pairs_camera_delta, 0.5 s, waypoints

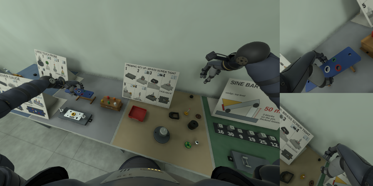R 360 -79 517, 0 65 76, 18 -75 64, 29, tips 15 25 125, 24 69 126, 7 69 125, -10 40 66, -21 39 59. L -486 -12 744, 0 64 77, -26 74 -62, 52, tips 15 -13 124, 23 -80 125, 6 -80 125, -10 -41 57, -21 -41 52. Base. Head 0 50. Camera 677, 0 -64 -77

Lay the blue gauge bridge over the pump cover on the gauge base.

R: position x=+0 y=+1 z=-1 rotation rx=+0.1 ry=+0.0 rz=+0.0 thumb thumb_x=+0 thumb_y=+0 thumb_z=+0 middle middle_x=+0 middle_y=+0 middle_z=+0 ring ring_x=+0 ring_y=+0 ring_z=+0 little little_x=+0 little_y=+0 little_z=+0 | L: position x=-8 y=+69 z=-91 rotation rx=-0.1 ry=+0.6 rz=+0.1 grip=-15 thumb thumb_x=+2 thumb_y=-35 thumb_z=-9 index index_x=-2 index_y=+18 index_z=-3 middle middle_x=-1 middle_y=+18 middle_z=-5 ring ring_x=+0 ring_y=+0 ring_z=+0 little little_x=+0 little_y=-1 little_z=-1 | base forward=+0 left=+0 turn_left=+0.0
